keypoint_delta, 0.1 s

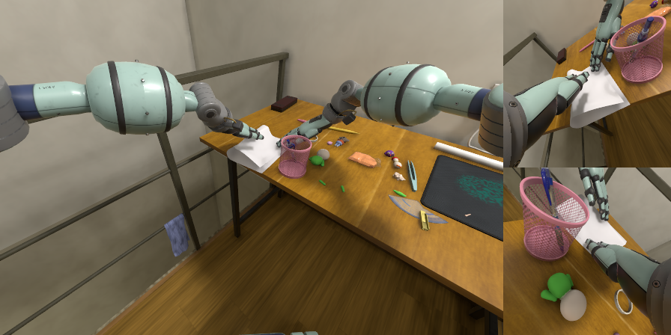R 190 383 557, 10 99 -3, -92 11 39, 29, tips 55 104 74, 27 143 97, 5 153 102, -17 145 97. L -35 351 502, 0 100 0, -49 0 -87, 30, tips 56 -104 75, 27 -143 97, 4 -154 102, -18 -145 97. Camera 1125, 0 62 78, 100 0 0

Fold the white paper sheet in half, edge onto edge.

R499511501495498500523498488t501500500i500500500m500485514r500499501 L494516505498500496502500504t500501501i500500501m500500500r500500500
